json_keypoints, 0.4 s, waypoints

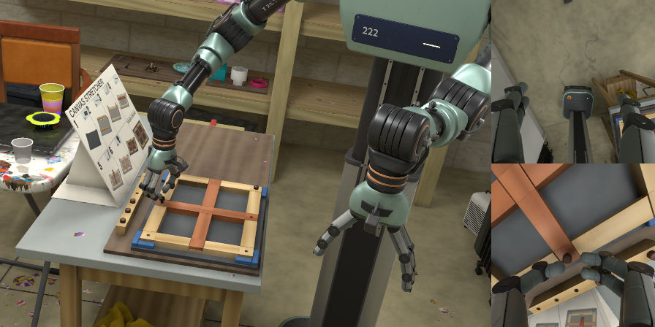R 255 -508 70, -1 0 -100, 98 -18 -1, 19, tips 0 -19 129, 12 17 130, -12 18 131. L 639 93 340, 0 0 -100, 0 -100 0, 126, tips 0 75 145, 12 -74 147, -12 -74 147. Base. Camera 1463 177 891, -84 -32 -45, -41 90 13
{"right": {"points": [255.5, -508.1, 189.9, 235.5, -504.3, 70.1, 274.3, -511.2, 69.8], "thumb": [0.0, -19.1, 129.0], "index": [11.5, 17.1, 130.4], "middle": [-11.5, 17.7, 130.9]}, "left": {"points": [639.7, 93.1, 459.7, 639.5, 20.3, 339.5, 639.5, 166.4, 339.8], "thumb": [0.0, 75.1, 145.4], "index": [11.5, -74.1, 146.5], "middle": [-11.5, -74.1, 146.5]}, "base": [0.0, 0.0, 0.000]}

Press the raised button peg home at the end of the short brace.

{"right": {"points": [260.8, -508.4, 175.2, 240.9, -504.6, 55.3, 279.4, -511.5, 55.1], "thumb": [0.0, -19.4, 129.1], "index": [11.5, 16.9, 130.4]}, "left": {"points": [640.0, 93.1, 459.5, 639.8, 20.2, 339.4, 639.7, 166.3, 339.6]}, "base": [0.1, 0.0, 0.000]}
